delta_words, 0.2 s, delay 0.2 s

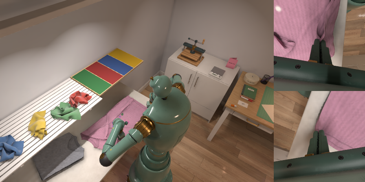R 260 1487 1227, 2 100 -1, -100 2 -8, 2. L -37 1435 872, 3 100 2, 57 -1 -82, 3. Base. Camera 2302, 5 70 71, 100 -8 0

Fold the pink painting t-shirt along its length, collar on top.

R left 11 up 14 away 10 tipnear 1 cw 12 tipright 2 close 1 L left 23 up 38 tipaway 2 ccw 5 tipright 4 close 2 B500500500
